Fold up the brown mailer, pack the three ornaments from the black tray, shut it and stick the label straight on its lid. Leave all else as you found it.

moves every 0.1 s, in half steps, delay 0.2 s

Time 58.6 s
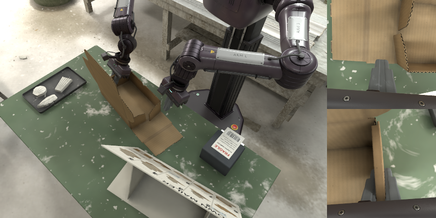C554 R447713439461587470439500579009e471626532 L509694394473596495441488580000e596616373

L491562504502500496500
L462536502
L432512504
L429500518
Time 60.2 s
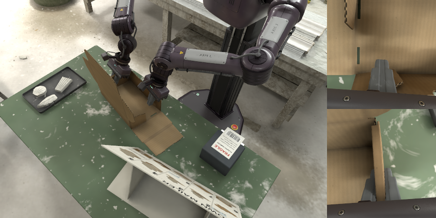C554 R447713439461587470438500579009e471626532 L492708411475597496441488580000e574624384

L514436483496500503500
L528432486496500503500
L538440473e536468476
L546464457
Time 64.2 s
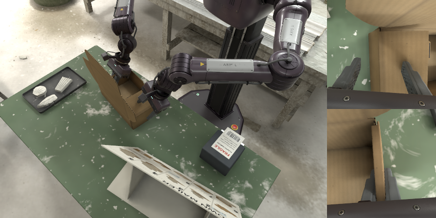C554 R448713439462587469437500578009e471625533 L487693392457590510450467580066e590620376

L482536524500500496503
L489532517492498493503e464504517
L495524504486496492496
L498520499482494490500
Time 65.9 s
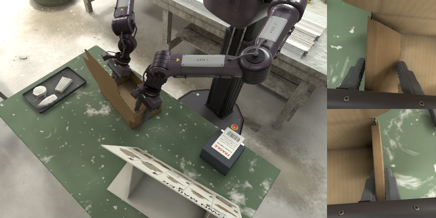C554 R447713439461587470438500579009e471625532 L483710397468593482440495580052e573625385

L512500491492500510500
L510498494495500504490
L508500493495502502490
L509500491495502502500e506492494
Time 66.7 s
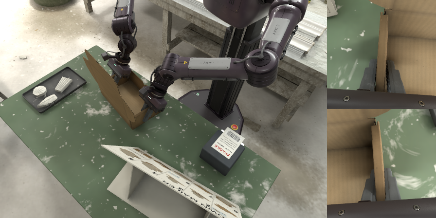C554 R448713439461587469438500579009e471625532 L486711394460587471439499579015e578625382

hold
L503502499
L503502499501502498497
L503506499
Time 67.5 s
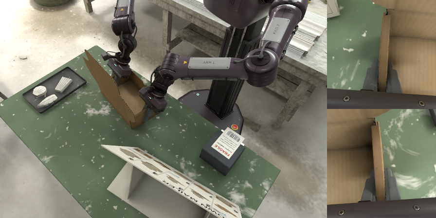C554 R448713439461587469438500579009e471625532 L486711393460587469438500579009e577625382

L503540499
L503544499501502498507
L503546499
L504548500
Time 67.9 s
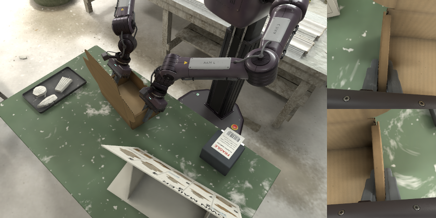C554 R448713439461587469438500579009e471625532 L486712393460586469438500578010e577626383

L504548500
L504550500
L504548497498502499500
L503546495496502500514
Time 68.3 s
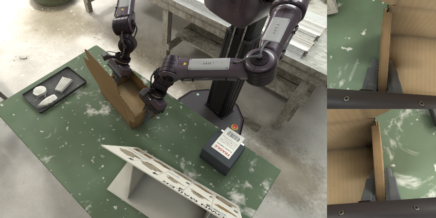C554 R448713440461587469438500579009e471625532 L486713393461587470438500579010e577627383

L503548495493502501504
hold
L503548495
L503548495491502504500
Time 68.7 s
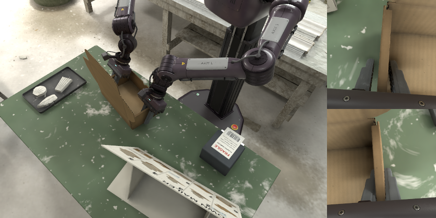C554 R448713440461587469439500579009e471625532 L486714394464588470439501579024e576627384

L501550494
hold
L501550494491500504500
hold
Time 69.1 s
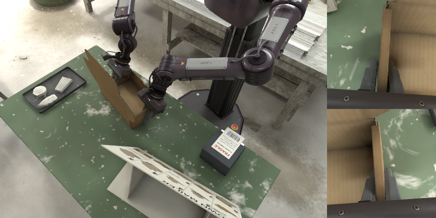C554 R448713440461587469439500579009e471625531 L486714394465589470439502579014e575627384

L501550494
L501542494492500507500
L500526496493500508500
L499514497494500511500e511498492
L496504498496500511500
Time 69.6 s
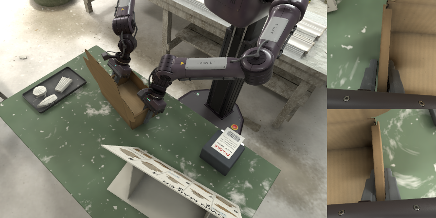C554 R448713440461587469439500579009e471625532 L487714394465589470439503579014e575627385

L498500499499500511500
hold
hold
hold
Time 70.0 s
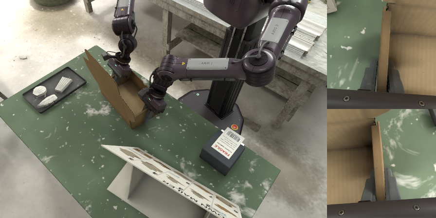C554 R448713440461587470439500579009e471625532 L486713394462588471439500579014e577626383

R499506502 L503504499
R501502503 L503502499
L503500499
hold
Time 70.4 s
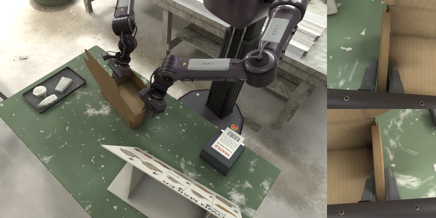C554 R448713440461587469439500579009e471625532 L486713394461587470439499579014e577626383

hold
L503502499499500502486
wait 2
L502502501500502500500
hold
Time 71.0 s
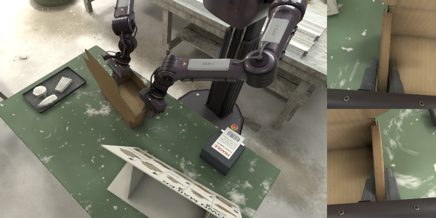C554 R448713440461587469439500579009e471625533 L486713393461587469438500579014e577626382

L503502499
R502500501 L503500499
R506490501 L508490498
R512480500 L513480498
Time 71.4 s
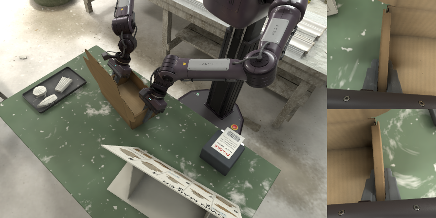C554 R448713440461587469439500579009e471625533 L486713393461587470439500579009e577626383

R509482500 L510482499
hold
hold
hold
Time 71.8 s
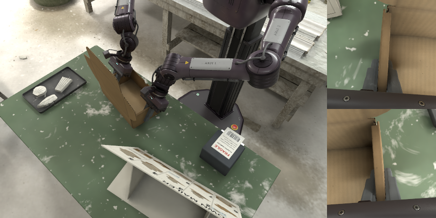C554 R449710439460586469439500579009e471624533 L487710393460587470439500579009e579625381

B501498502
B502492508
B503484516
B504475524
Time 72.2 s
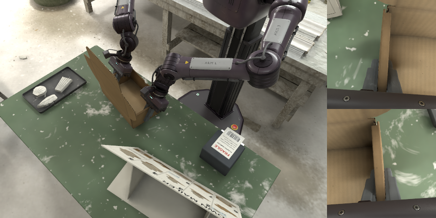C554 R449710439461586469439500579009e471624533 L487710393460587470439500579009e579625381

B506467532
B508460539
B510454545
L502500501 B511449551
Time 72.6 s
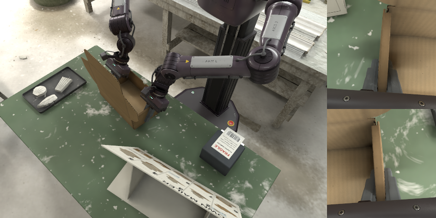C554 R446710436463586466433500574009e461624532 L488710392462587467433500575009e580625388

B512445555
B513442558
B514439560
B514438561
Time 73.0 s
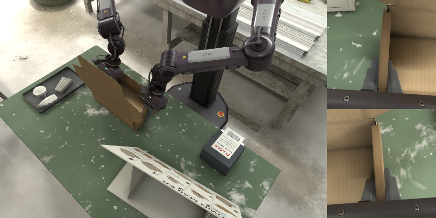C554 R440710428468586461423500563009e440624525 L487710392468587461423500563009e579625401

B514439561
B513441560
B513443557
B512446553
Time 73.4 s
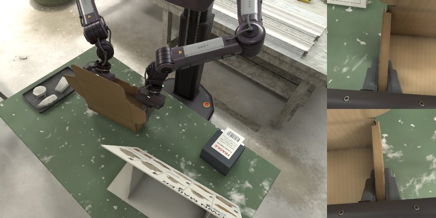C554 R433710418476586456412500547009e415624513 L487710391476587456412500548009e576625418

B511451549
B509457543
B507464536
B505471529
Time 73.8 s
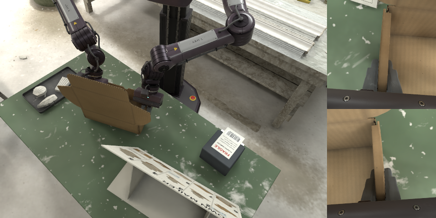C554 R430711408484587452405500532009e396624498 L487710390484587453405500532009e570625432

B504478522
B503486514
hold
hold
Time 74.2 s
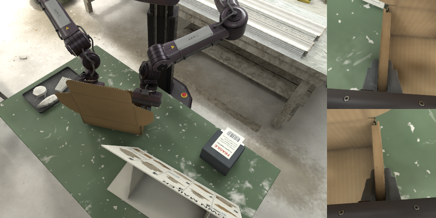C554 R429710402489587451403500523009e387624489 L487710390488587451403500523009e567625439

hold
hold
hold
hold
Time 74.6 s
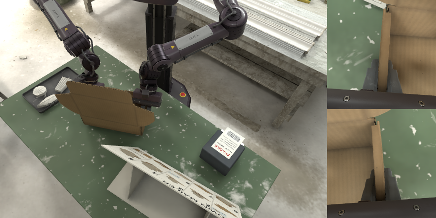C554 R429710401489587451402500522009e386624488 L488710390489587451402500522009e566625439

R499502502500500500500 L501504503500500500500
R501504503 L501510503
R504508502 L504514502
R504510502 L504514502
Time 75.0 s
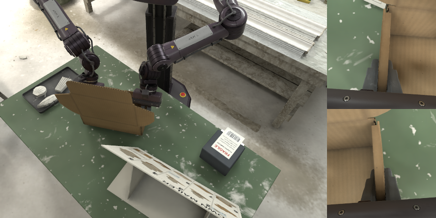C554 R429711401489587451402500522009e386624488 L487711390489587451402500522009e566625439

hold
L501504503
hold
hold
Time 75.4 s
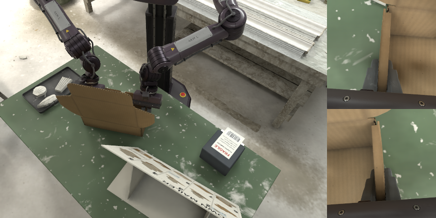C554 R429713402489587452402500522009e386625488 L488713390489587452403500522009e566626440

L502498501500500500500
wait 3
R501498503497500501515 L501498503500500500515
hold
hold
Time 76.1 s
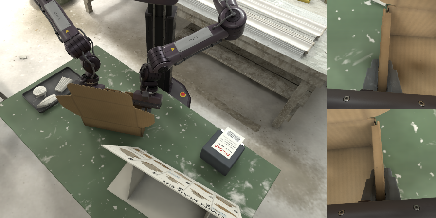C554 R429713402489587451403500522009e386625488 L488713390488587452403500522009e566626440

hold
hold
R502500501500500500500
hold
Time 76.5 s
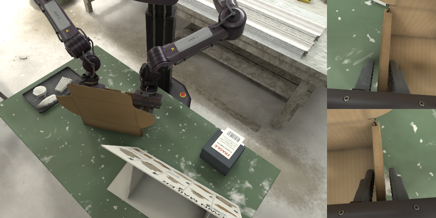C554 R429713402489587451403500522024e386625488 L488713390489587452403500522024e566626440

hold
hold
hold
L502498501
L504498502497500501500
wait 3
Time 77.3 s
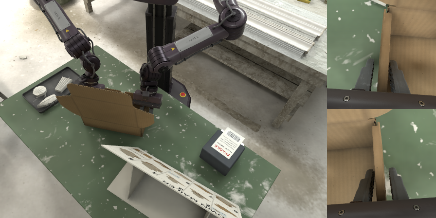C554 R429713402489587451402500522024e386625488 L488713390488586451403499522024e566626440

R501494503e504496497 L502492501e494494499
R501480503e504482497 L502478501e494480499
R500462500e504466497 L501462503500500500500e496466500
R502448501e502456496 L501452503e496458500
R501444503e502454496 L501446503e496456498
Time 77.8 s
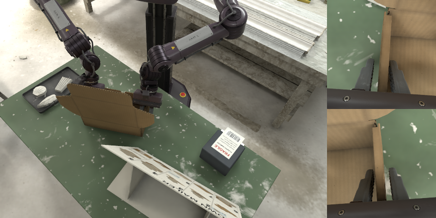C554 R429711402489587451402500522024e386624488 L488711390488587451403500522024e566624440

R501450503e502458496 L501450503e496458498
R501460503e504464497 L502460501e496462500
R502462501e505462496 L502462501e496462500
R502468501e505464496 L501466503e494464499
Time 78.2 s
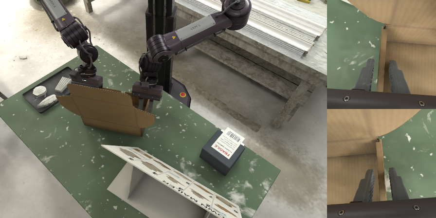C554 R429699402489586451403500522024e386613488 L488700390488587451403500522024e566614440

R502480501e506474497 L501480503e493474501
hold
R501498503
hold
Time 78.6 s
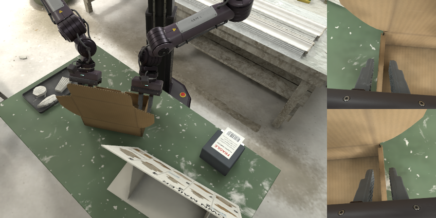C554 R429693402489587451402500522024e386606488 L488693390489587451403500522024e566606440

hold
R499494506500500500508 L505492503
R488488526507502499500 L526480503503500499500
R475480546514504496524 L550468500508500498500
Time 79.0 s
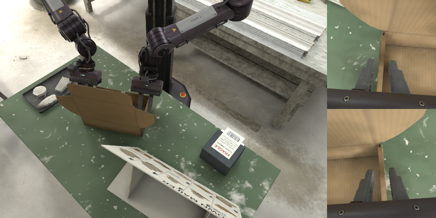C554 R429693402489587451403500522024e386606488 L488693390489587451403500522024e566606440

R457484563516504495500 L576466498507500499500
R437494573515506497536 L594470499504500500500
R433502577515506497500 L601474498503500499500e577474526
R431504576515506494512e464480553 L598474496503500499500e569470528
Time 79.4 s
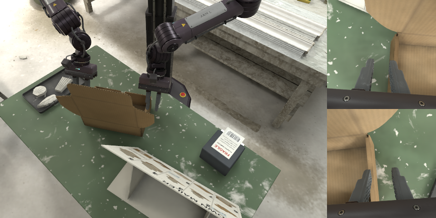C554 R423691410490590459403500524039e381604493 L498688390489589455403500522024e575603441

R428510577515506494500 L583478498
R430514578514506496500 L567482498503500499500
R433518577515506497500 L538492500
R434518571514504496500
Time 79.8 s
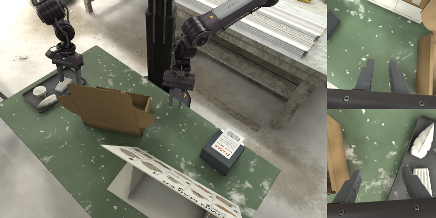C554 R407692427492595469404501529066e373600507 L519682389489589456403499522024e592597448

R440520565514504496500
R449516556511504497500 L499498502
R473508533
R493500512502502501500 L504498502
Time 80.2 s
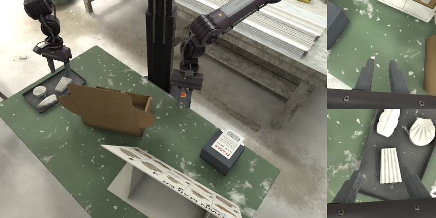C554 R393696443494598480405500533066e368597519 L523682388490590457403500523024e595596450

hold
hold
hold
hold
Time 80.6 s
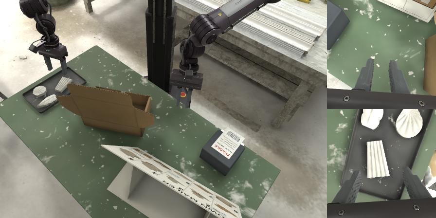C554 R389697447494598482406500534066e368597522 L524681389490590457403500522024e595596451

hold
R501500503
hold
hold
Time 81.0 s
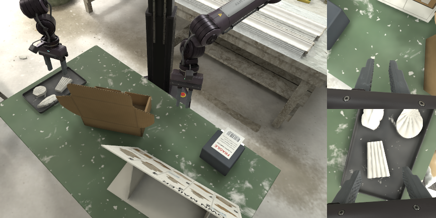C554 R389697447494598482406500534066e368597522 L524682388490590457403500522024e595596451

hold
R502516492500498500496
R503536481500496500492
R504548480500494500500
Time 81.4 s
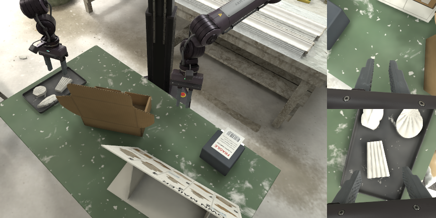C554 R389698447494598482406500534066e368597522 L524682388490590457403500522024e595596451

R503548481e513518464
R503540490
R502530496
R503524504
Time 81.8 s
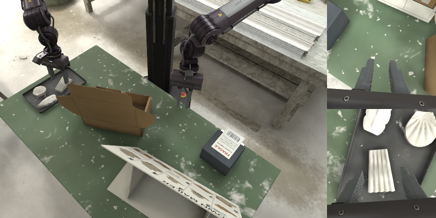C554 R389709442494598482405500531058e370601516 L524682388490590457403500522024e595596451

R501516503
R501512503500498500500
R502508501
hold
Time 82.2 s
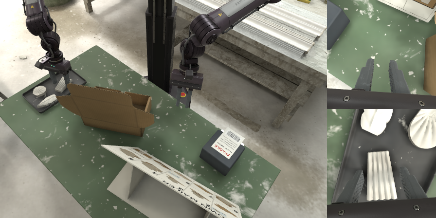C554 R389713442494598482405500531058e371603514 L524681389490590457403500522024e595596451

R501500503
R501498503500500500479
hold
hold
hold
